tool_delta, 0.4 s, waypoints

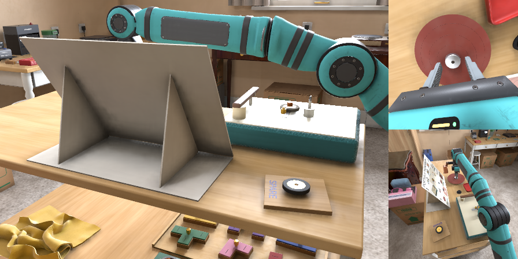R -177 287 960, 0 100 0, 88 0 -48, 56. Camera 341, -1 36 93, 100 2 0

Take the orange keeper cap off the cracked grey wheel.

R517589439500500492500
